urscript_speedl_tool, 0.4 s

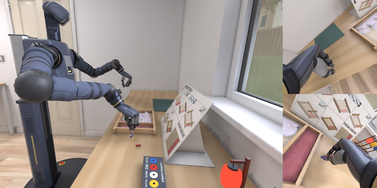R -41 341 664, 5 100 -1, 99 -5 -16, 0, tips 15 41 124, 16 54 125, 7 43 73, -10 40 65, -21 39 58. L -120 232 1233, 0 100 0, -100 0 6, 4, tips 9 -15 124, 18 -28 115, 5 -40 120, -13 -47 121, -28 -49 109. Base. Camera 408, 0 24 97, 100 -2 0

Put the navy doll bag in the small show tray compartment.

speedl(in_tool([0.000, 0.002, -0.042, 0.00, 0.00, -0.03]), a=5) # right
rq_move(255) # right
set_thumb([0.001, 0.009, -0.004]) # right
set_index([0.001, -0.010, -0.004]) # right
set_middle([0.000, 0.000, -0.011]) # right
set_ring([0.000, 0.000, -0.009]) # right
set_little([0.001, 0.002, -0.010]) # right
speedl(in_tool([0.000, 0.000, 0.000, 0.00, 0.00, 0.00]), a=5) # left
rq_move(243) # left
set_thumb([0.000, 0.000, 0.000]) # left
set_index([0.000, 0.000, 0.000]) # left
set_middle([0.000, 0.000, 0.000]) # left
set_ring([0.000, 0.000, 0.000]) # left
set_little([0.000, 0.000, 0.000]) # left
set_base([0.000, 0.000, 0.000])
